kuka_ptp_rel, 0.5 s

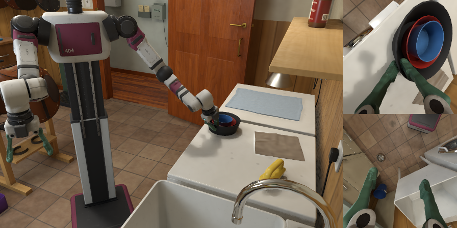R joints 53 7 63 12 -113 13, 562 -212 1091, 0 0 -100, 0 100 0, 100. L joints 8 36 58 10 -75 11, 298 599 899, -16 43 -89, -30 84 46, 5. Torso joints 945. Camera 1388 -49 1594, -84 31 -45, 35 94 1

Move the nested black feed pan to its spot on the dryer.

R: PTP_REL {A1 -0.04, A2 0.20, A3 -0.08, A4 0.22, A5 0.11, A6 -0.12}
L: PTP_REL {A1 -3.08, A2 0.01, A3 14.01, A4 -0.49, A5 -8.27, A6 -2.08}
L: GRIP(0.3)
